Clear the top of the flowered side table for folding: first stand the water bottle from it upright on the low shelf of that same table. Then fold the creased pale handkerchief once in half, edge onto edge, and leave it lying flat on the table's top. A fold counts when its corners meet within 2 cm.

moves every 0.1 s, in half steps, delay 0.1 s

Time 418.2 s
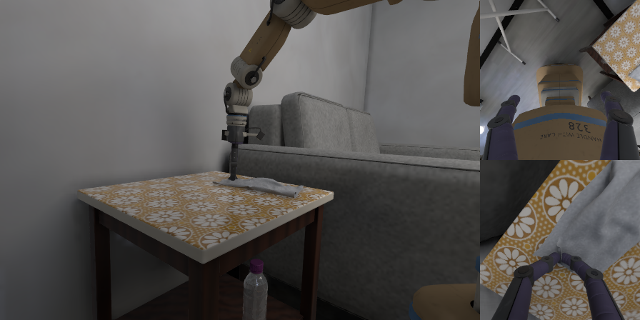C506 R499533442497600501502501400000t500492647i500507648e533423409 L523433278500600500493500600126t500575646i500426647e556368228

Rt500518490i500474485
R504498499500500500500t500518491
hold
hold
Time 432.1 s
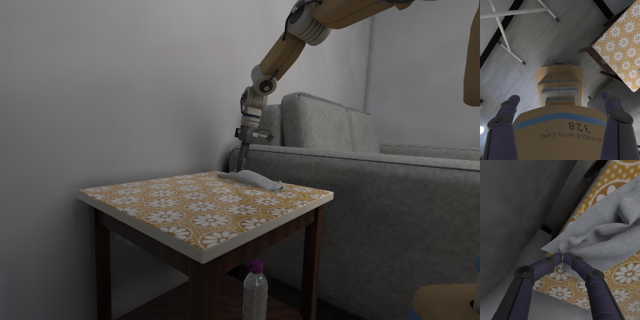C506 R505532462483599504481501402000t500496646i500509648e545430416 L523433278501600500493500600126t500575646i500426647e556368228

R499470484501494496500
R498462481501492496500
R498460479501492494500
R498458479499492494500
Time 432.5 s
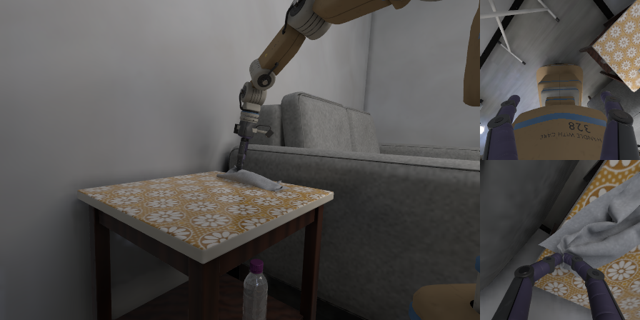C506 R504528460485599504484501401000t500496646i500509648e545426416 L523433278501600500493500600126t500575646i500426647e556368228

R496460479499492494500
R497460477499492494500e483466484
R497462477499492494500
R495462476499492494500
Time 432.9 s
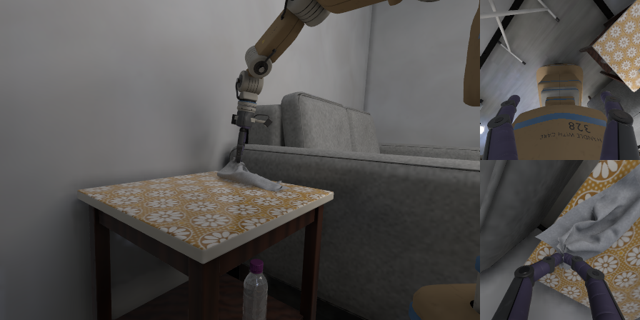C506 R503519455490599503491502400000t500496646i500509648e543416413 L523433278501600500493500600126t500575646i500426647e556368228

R493464474499492494500
R491466474499492496500
R493466474499492496500
R491464476499492496500
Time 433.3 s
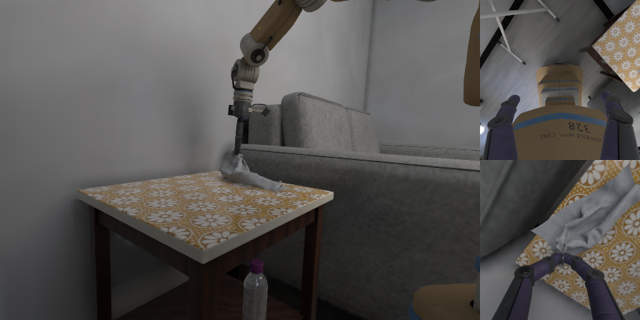C506 R502514451493600502496502400000t500496646i500509648e541411411 L523433278501600500493500600126t500575646i500426647e556368228

R489468473499494496500
R488470471501496496500
R486470470501496496500
R483472472
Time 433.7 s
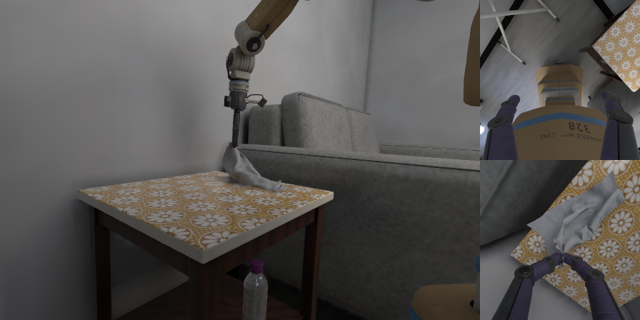C506 R499507445496600502501502400000t500496646i500509648e539404407 L523433278501600500493500600126t500575646i500426647e556368228

R481476472
R482478470
R482478468
R480478469
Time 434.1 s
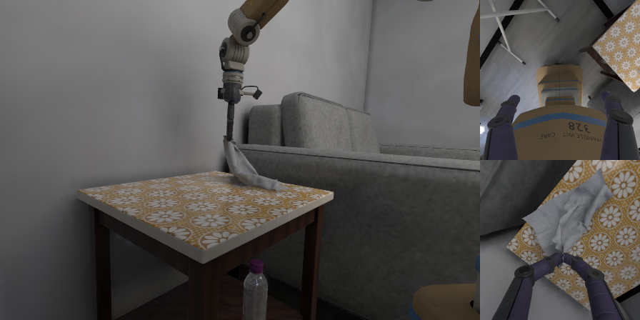C506 R495503440497600502502502400000t500496646i500509648e537402404 L523433278500600500493500600126t500575646i500426647e556368228

R479478471
R481478472
R483480474
R492486482
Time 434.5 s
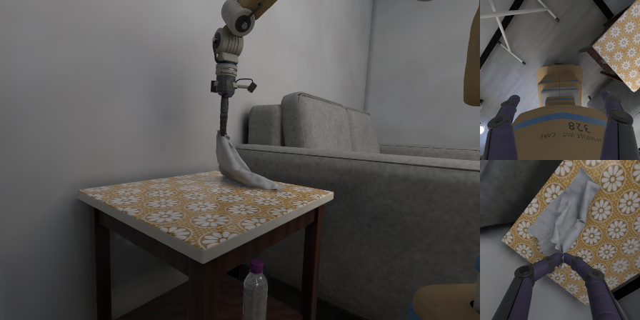C506 R490499433497600502502502400000t500496646i500509648e535398401 L523433278500600500493500600126t500575646i500426647e556368228

hold
hold
hold
hold
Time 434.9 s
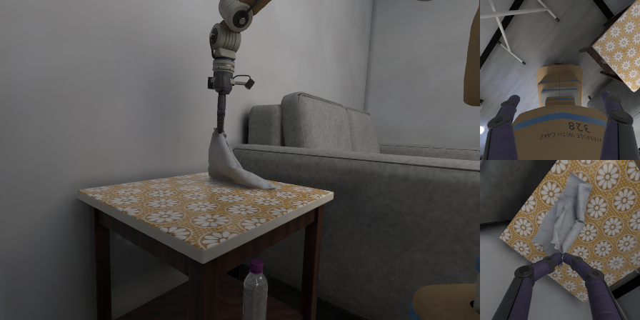C506 R489498432497600502502502400000t500496646i500509648e535398400 L523433278500600500493500600126t500575646i500426647e556368228

hold
hold
R500496498
hold
hold
R502496498
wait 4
R498496489
R492494478
R490492471
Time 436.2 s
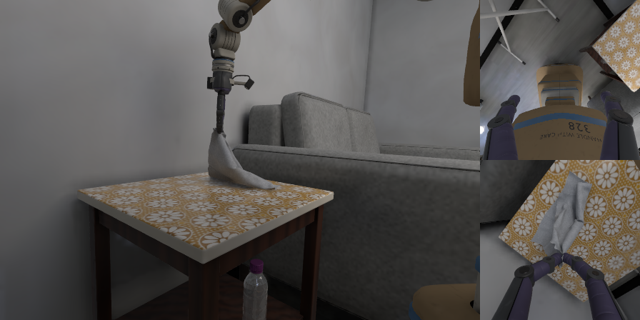C506 R488498430497600502502502400000t500496646i500509648e535397400 L523433278500600500493500600126t500575646i500426647e556368228

R490492471
R489494473498498500500
R489496473
R489496473
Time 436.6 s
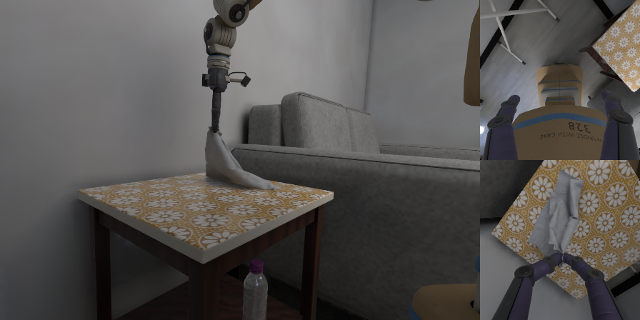C506 R486497424497600501502501400000t500496646i500509648e533396398 L523433278500600500493500600126t500575646i500426647e556368228

R490494471
R489496473
R487496473e492508498
R485498472e492512500
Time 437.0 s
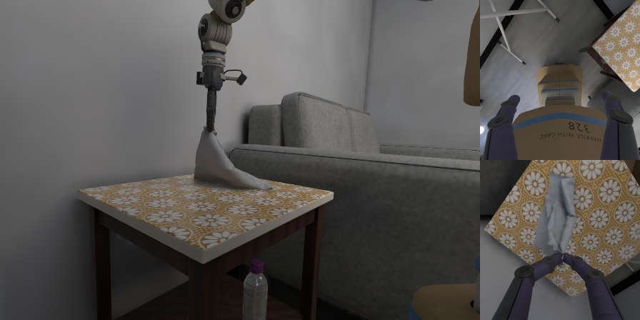C506 R483497419497600501502501400000t500496646i500509648e532396396 L523433278500600500493500600126t500575646i500426647e556368228

R485498472e490510498
R485498474e487510495
R487498475
R486500477
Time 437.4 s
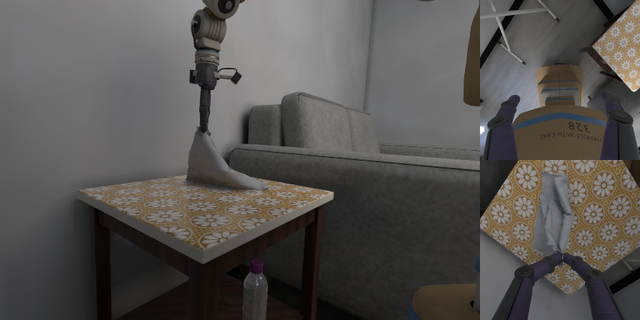C506 R479498413497600501502501400000t500496646i500509648e530397396 L523433278500600500493500600126t500575646i500426647e556368228

R486500477
R493498484
hold
hold
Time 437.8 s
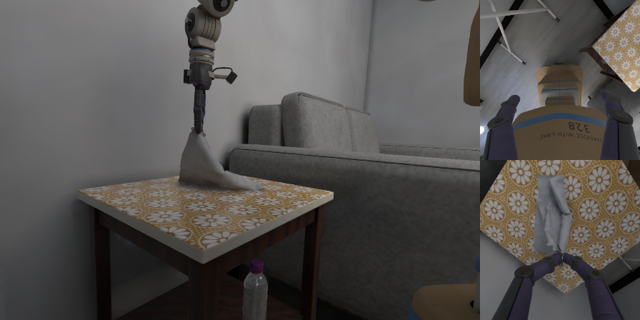C506 R477498410497600501502501400000t500496646i500509648e528398394 L523433278500600500493500600126t500575646i500426647e556368228

hold
hold
hold
R502496500
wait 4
R511498494500510500500
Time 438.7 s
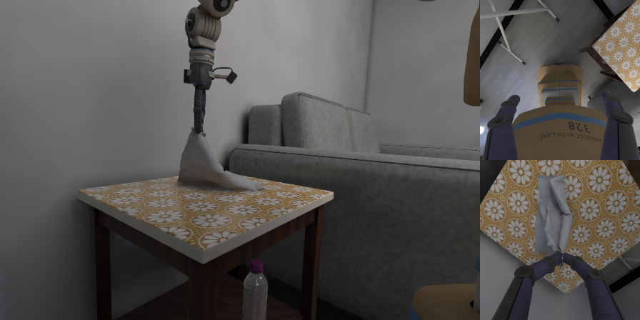C506 R477498411497600501502501400000t500496646i500509648e528398394 L523433278500600500493500600126t500575646i500426647e556368228

R520500490500518500500e513504515
R527500489500522502500
R527500487500522500500
R527500487500524500500
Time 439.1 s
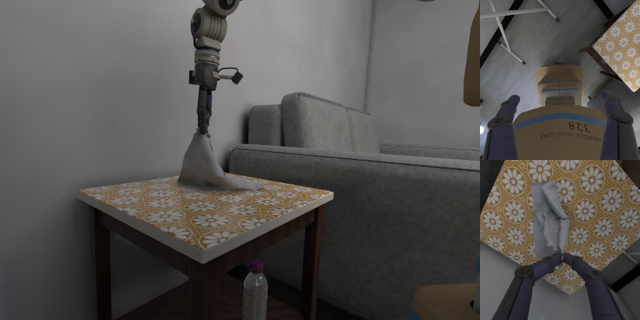C506 R482499409497600501488501401000t500496646i500509648e533397398 L523433278500600500493500600126t500575646i500426647e557368228

R528500485500524500500
R527500487500522500500
R527500487500522498500
R525500487500522498500
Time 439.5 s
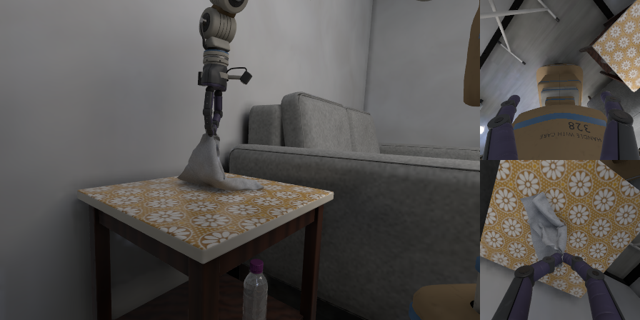C506 R486500407497600501473501404000t500496646i500509648e536397400 L523433278501600500493500600126t500575646i500426647e557368228

R527500487500522500500
R527500487500522500500
R525500489500522500500
R516498493
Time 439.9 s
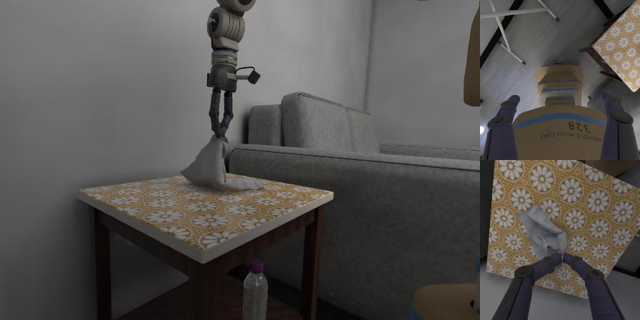C506 R492500404497600502458501409000t500496646i500509648e539397403 L523433278501600500493500600126t500575646i500426647e557368228

hold
hold
hold
hold
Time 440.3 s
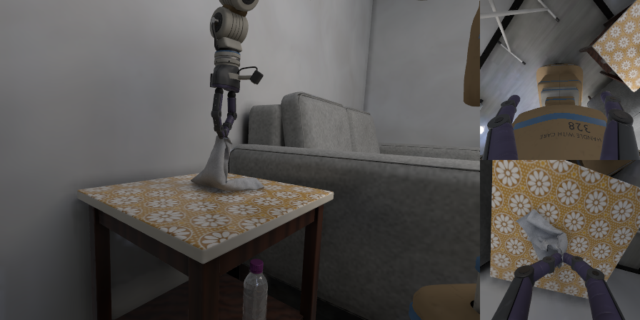C506 R493501404497600502455501411000t500496646i500509648e541397403 L523433278501600500493500600126t500575646i500426647e557368228

hold
hold
hold
hold
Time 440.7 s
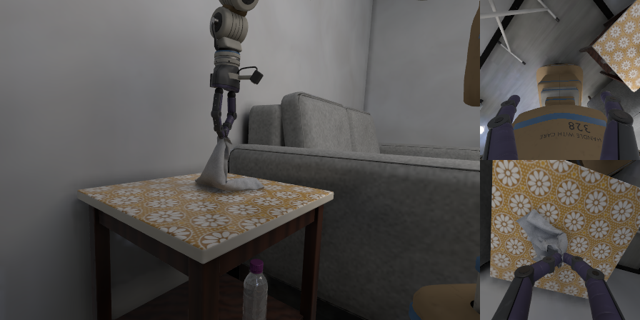C506 R493501404498600502455501411000t500496646i500509648e541397403 L523433278500600500493500600126t500575646i500426647e557368228

hold
hold
hold
hold
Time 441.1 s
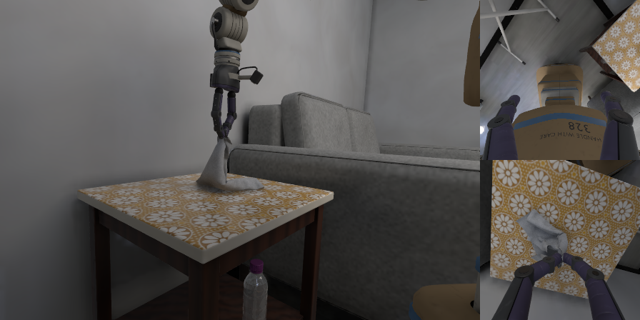C506 R493501404498600502455501411000t500496646i500509648e541397403 L523433278500600500493500600126t500575646i500426647e557368228

hold
R487496503504502503500
R474494509505502505500
R465492511505502507500
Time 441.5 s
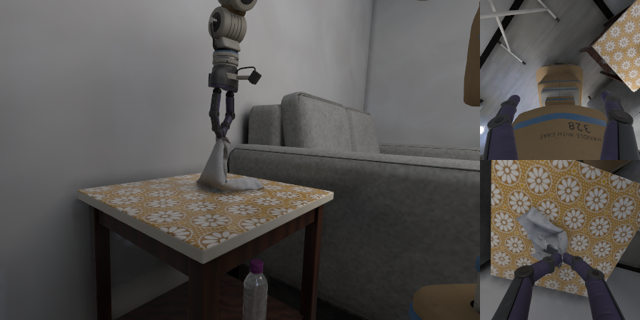C506 R491501405496600503454501411000t500496646i500509648e540397403 L523433278500600500493500600126t500575646i500426647e557368228

R465492511507502508500
R463492511507502508500
R463492513507502508500
R463492513505500507500
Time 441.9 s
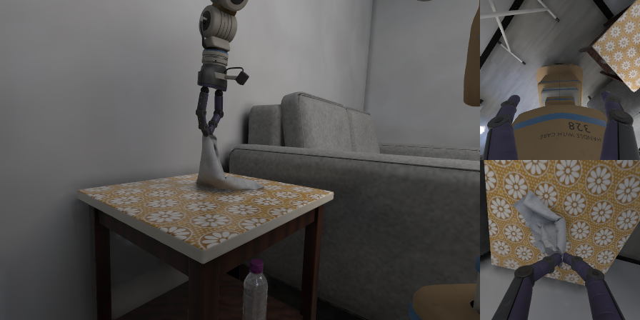C506 R483500407492599507453503412000t500496646i500509648e536398401 L523433278500600500493500600126t500575646i500426647e557368228

R463494511505500507500
R463496509507502508500
R462498504508502510500
R462502496506502509500
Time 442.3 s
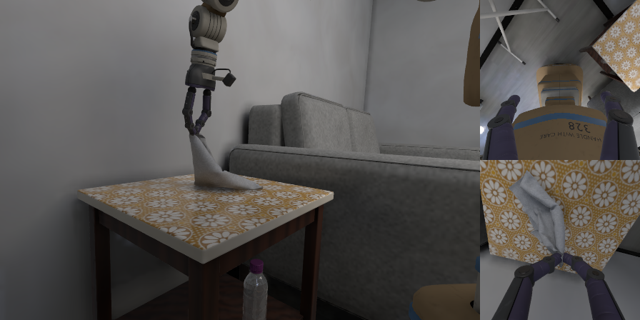C506 R474499410487598512452504412000t500496646i500509648e532399398 L523433278500600500493500600126t500575646i500426647e557368228

R465508491507502508500
R467512483507502508500e473524490
R472516476505502507500
R479518473505502507500
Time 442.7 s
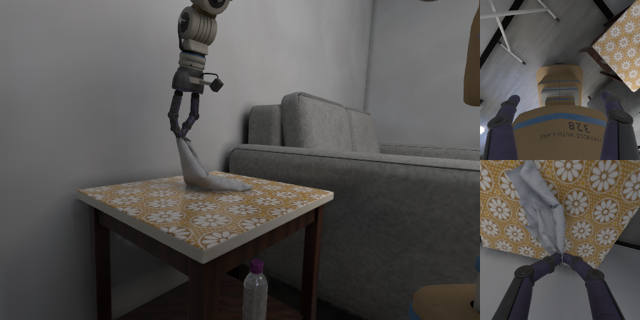C506 R466502408482597516450505413000t500496646i500509648e527402395 L523433278500600500493500600126t500575646i500426647e557368228

R482520470505500505500
R484522470503500505500e479526492
R486522470503500505500e480532496
R488524471503500505500e480522488
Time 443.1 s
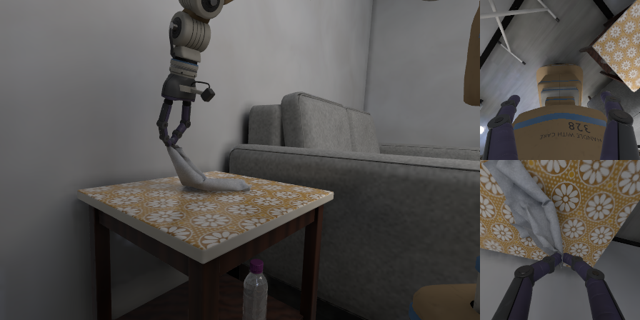C506 R462507402479596519450506414000t500496646i500509648e522406393 L523433278500600500493500600126t500575646i500426647e556368228

R490524469e474520478
R492526470502500502500
R492526472501502504500
R492526472
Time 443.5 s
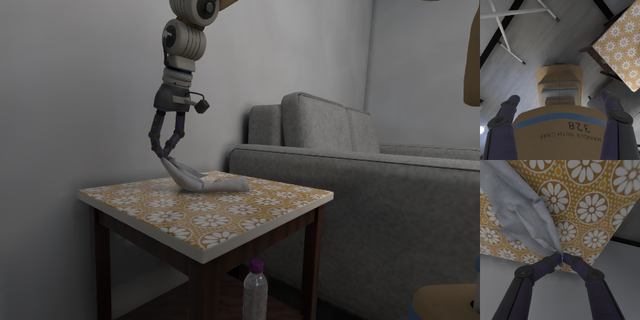C506 R459514395477595521449506414000t500496646i500509648e517411389 L523433278500600500493500600126t500575646i500426647e557368228

R494528472502500502500e479528483
R495526474e482536490
R497522477502500502500
R499512485
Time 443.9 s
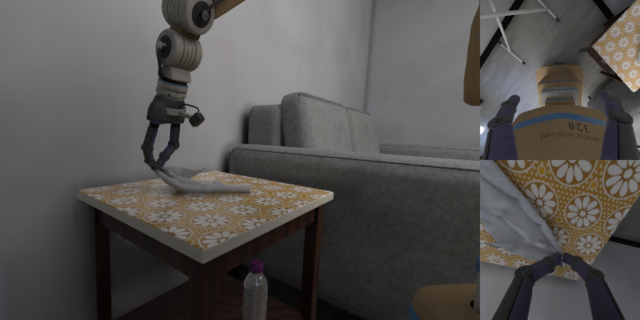C506 R458520390476595522449507414000t500496646i500509648e514416387 L523433278500600500493500600126t500575646i500426647e557368228

hold
R502496498
hold
hold
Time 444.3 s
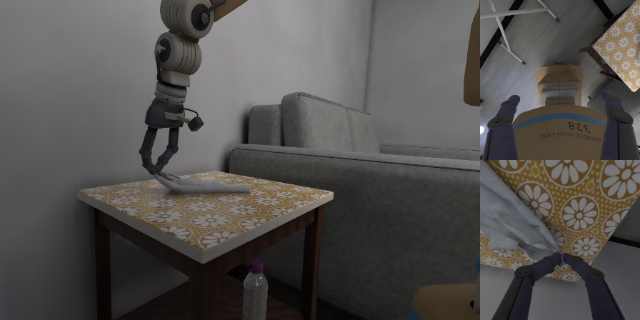C506 R457521390476595522449506414000t500496646i500509648e514417387 L523433278500600500493500600126t500575646i500426647e557368228

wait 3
R497504495
R494512491
R494516489
R494518489
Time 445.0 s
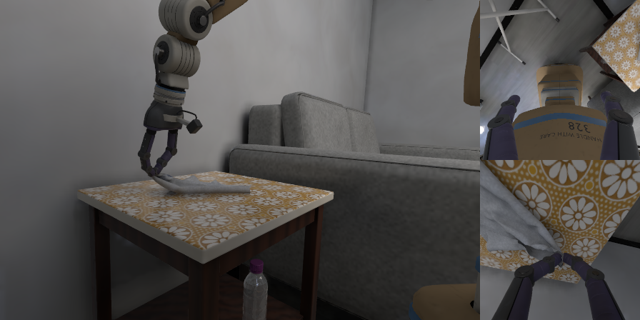C506 R456523389476595522449507414000t500496646i500509648e512419385 L523433278500600500493500600126t500575646i500426647e557368228

R492516488
R492516488
R494514489
R496514491e493524492
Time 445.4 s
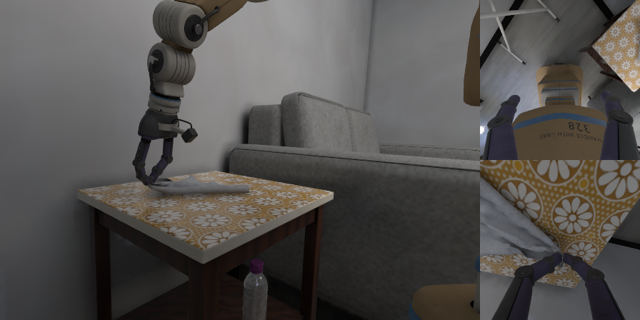C506 R455527386476595522449507414000t500496646i500509648e510422382 L523433278500600500493500600126t500575646i500426647e557368228

R497506493
R500500498
hold
hold
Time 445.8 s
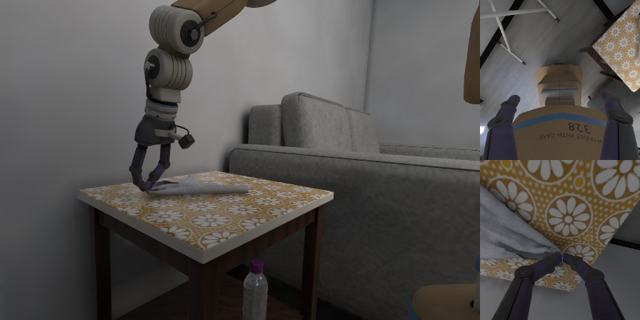C506 R454529386476595522449506414000t500496646i500509648e510424382 L523433278500600500493500600126t500575646i500426647e556367228

hold
Ri500472485
Rt500506496i500482490
Rt500490499i500501496
Rt500480500i500515498
Rt500479501i500519499
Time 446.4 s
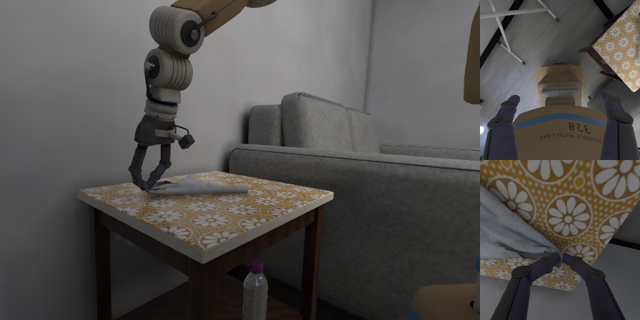C506 R454529386476595522449506414001t500490645i500508646e510424382 L523433278500600500493500600126t500575646i500426647e556367228

Rt500487501i500516501
Ri500507501
hold
R502494498
R502482498t500501500
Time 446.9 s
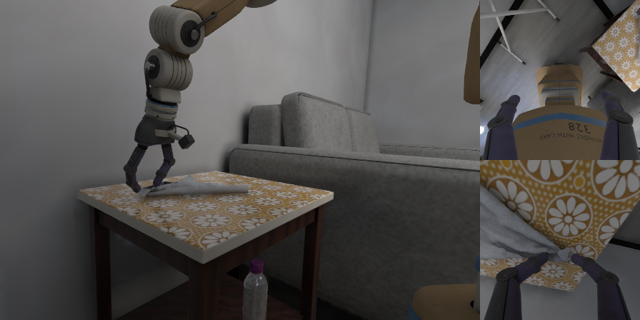C506 R454529386476595522449506414036t500473646i500526647e510424382 L523433278500600500493500600126t500575646i500426647e556367228

R504466501500498500500
R509452504496498497500
R518444510495496495500
R533444519494494491500
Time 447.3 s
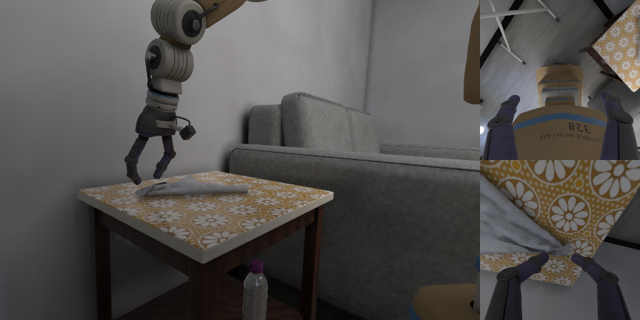C506 R455524386476595520450506414036t500474646i500526647e511420384 L523433278501600500493500600126t500575646i500426647e556367228

R545450528491492486500
R551454531489490483500
R554458534489490483500
R554462536491492486500
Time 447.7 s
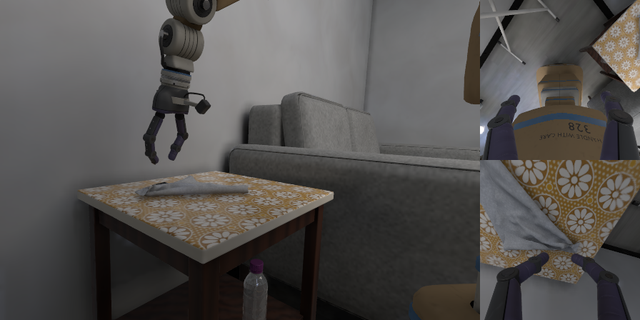C506 R463514391483598513455504411035t500474646i500526647e519412392 L523433278501600500493500600126t500575646i500426647e556367228

R555466538491492486500
R555472540493492486500
R555476540492492488500
R548480535494494491500
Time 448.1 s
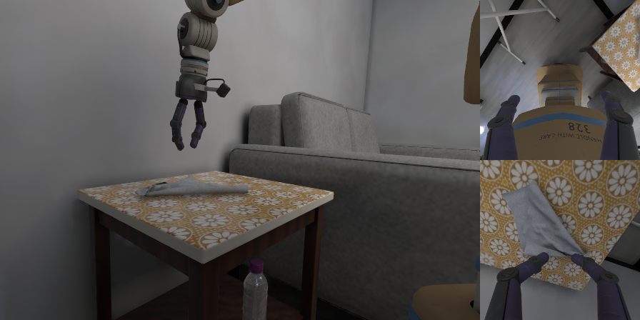C506 R474507399492599506461502408035t500474646i500526647e527408400 L523433278501600500493500600126t500575646i500426647e556367228

R539484527495496493500
R523490515497498495500
R509494504
hold
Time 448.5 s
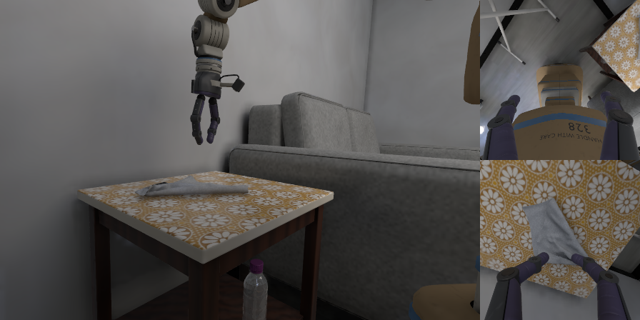C506 R482505405497600501465500406035t500474646i500526647e533407404 L523433278501600500493500600126t500575646i500426647e556367228

hold
R504510511502490498500t500502500i500496499
R507526524502480498500t500507498i500489497
R510538531502474500500t500502500i500495499
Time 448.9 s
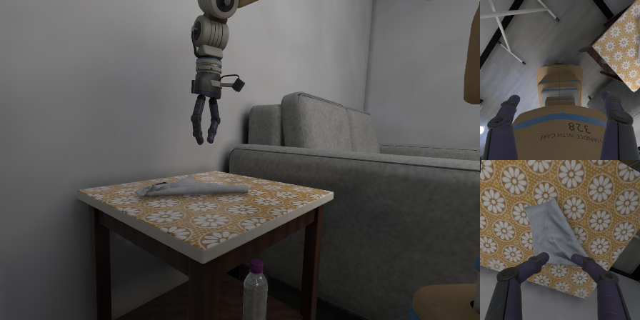C506 R482505406497600502467501406034t500475646i500525647e533407404 L523433278500600500493500600126t500575646i500426647e556367228

R511544535502472500500t500507498i500490497
R511546537502468500500t500498501i500504501
R510546539504468501500i500505502
R511544537504470503500
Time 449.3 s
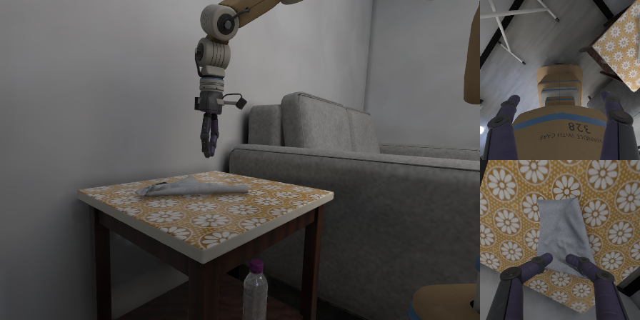C506 R484515413498600502487502401020t500480645i500517644e531412405 L523433278500600500493500600126t500575646i500426647e556367228

R511546535502470502500i500503501
R509548524502478502500
R507548516502486500500
R505540507
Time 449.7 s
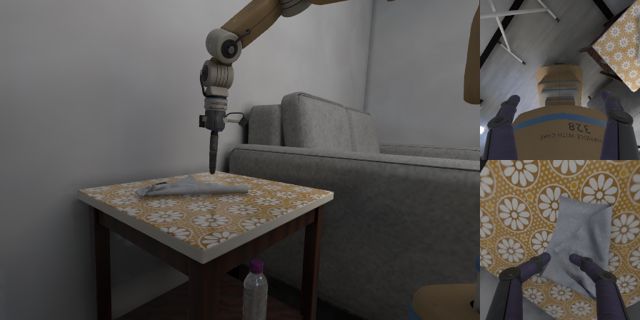C506 R486527421497600503509503400030t500477646i500523647e529420406 L523433278500600500493500600126t500575646i500426647e556367228

R502528500
R502512498
R500500498
hold
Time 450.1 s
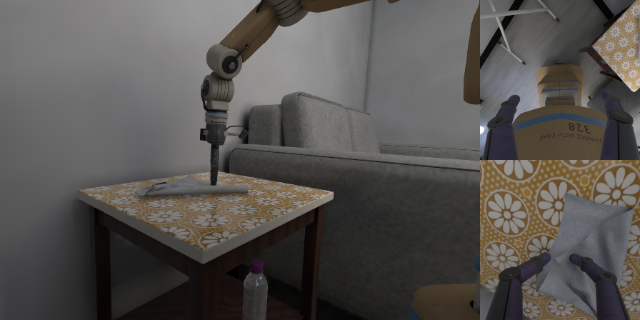C506 R486533421497600503510504401030t500477646i500523647e528423405 L523433278500600500493500600126t500575646i500426647e556367228

hold
hold
hold
R502498498
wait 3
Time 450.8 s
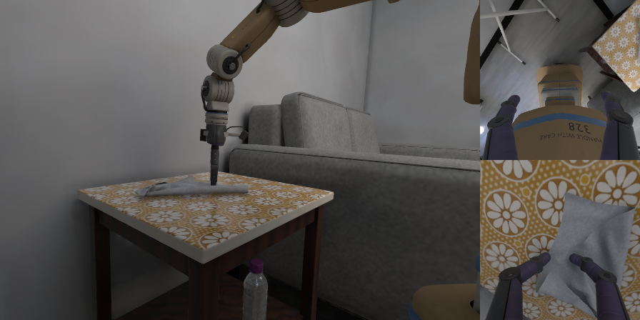C506 R486533421497600503510504401030t500477646i500523647e528423405 L523433278500600500493500600126t500575646i500426647e556367228

R502498498
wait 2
R502488498
R502482500
R502484500
hold
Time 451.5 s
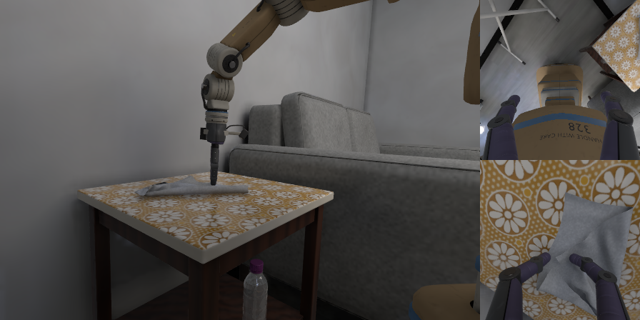C506 R486532421497600503510504401030t500477646i500523647e529422405 L523433278501600500493500600126t500575646i500426647e556367228

hold
hold
R498492498498488500500t500505500i500495500
R496490499498476500500
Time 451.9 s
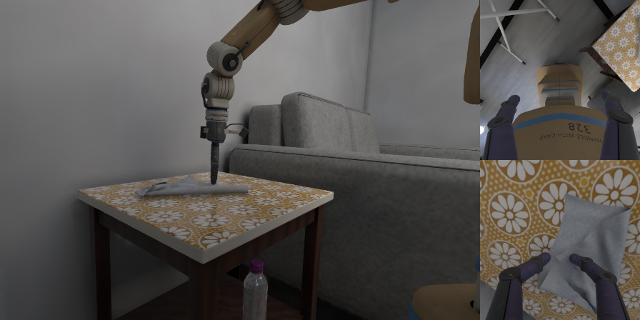C506 R486531421497600503513503401028t500478646i500522647e529422405 L523433278500600500493500600126t500575646i500426647e556367228

R496490501496470499500t500505500i500495500
R498492502496468499500t500503499i500494498
R496492499496468501500t500500501i500499500
R496492501496466499500t500504499i500493498
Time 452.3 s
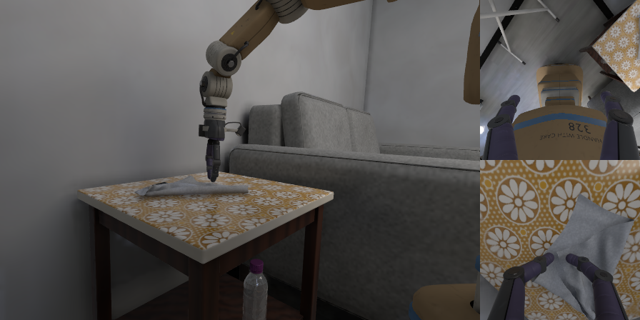C506 R485530422497600499535500406017t500483646i500516646e528421404 L523433278500600500493500600126t500575646i500426647e556367228

R496494501496466499500t500499500i500501500
R496500499496468499500t500499500i500501501
R498508500498478500500
R500516500
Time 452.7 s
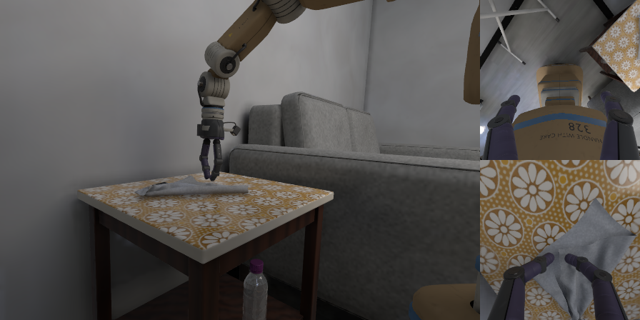C506 R483531422499600496554497416017t500482646i500516646e525423403 L523433278500600500493500600126t500575646i500426647e556367228

R502510498500498502500
hold
R502496498500500500500
hold
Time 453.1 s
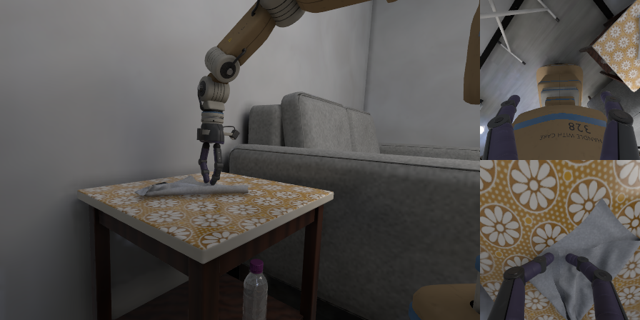C506 R483533422498600496555498417018t500482646i500516647e525424403 L523433278500600500493500600126t500575646i500426647e556367228

hold
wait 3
R502498498
R502500498
hold
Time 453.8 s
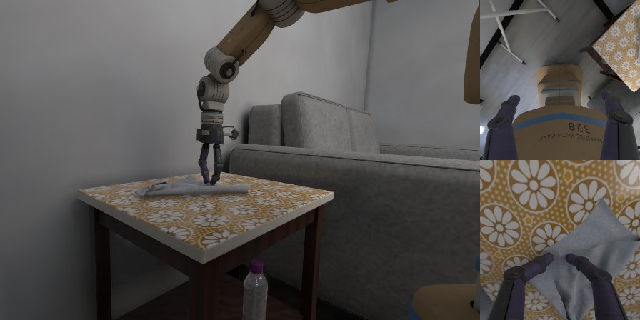C506 R484533422498600496555497417018t500482646i500516647e525425403 L523433278500600500493500600126t500575646i500426647e556367228

R502498498
hold
R502498498
Rt500500501
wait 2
Rt500494500i500506500
R503498495t500480500i500518500
R506498493t500474499i500519500
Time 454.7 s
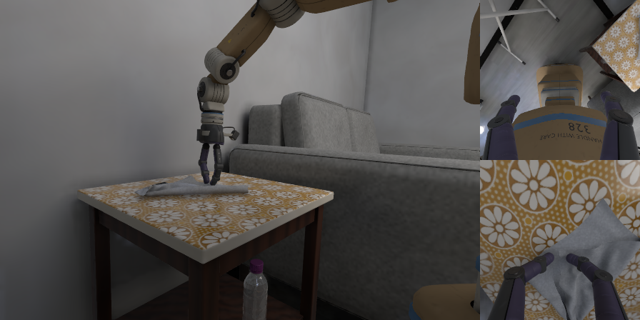C506 R484533422498600496555497417022t500481646i500519647e525425403 L523433278500600500493500600126t500575646i500426647e556367228

R506498493t500476499
R507498495t500484499
R506496493t500492499
R506496493t500497500i500497499
